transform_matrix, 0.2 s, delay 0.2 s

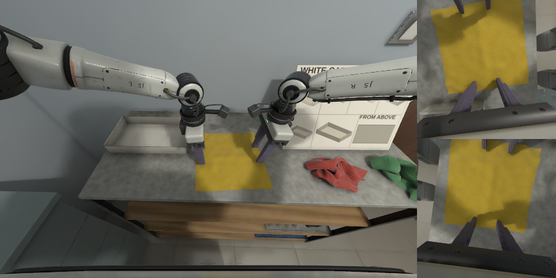R 465 -184 921, 0 8 -100, 100 3 0, 58. L 458 26 920, 0 -9 -100, -100 -3 0, 58. Base. Head 0 49. Camera 148 0 1354, 66 0 -75, 0 -100 0
right matrix: -0.027 1.000 -0.004 0.465 0.996 0.027 0.084 -0.184 0.084 -0.002 -0.996 0.921; gripper: 0.058
left matrix: 0.029 -1.000 -0.001 0.458 -0.996 -0.029 -0.086 0.026 0.086 0.003 -0.996 0.920; gripper: 0.058
base: 0.000 0.000 0.000
head: 0.000 0.848

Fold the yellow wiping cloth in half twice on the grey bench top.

right matrix: -0.027 1.000 -0.005 0.461 0.996 0.027 0.085 -0.184 0.085 -0.003 -0.996 0.907
left matrix: 0.028 -1.000 -0.002 0.453 -0.996 -0.028 -0.087 0.027 0.087 0.005 -0.996 0.907
head: 0.003 0.847
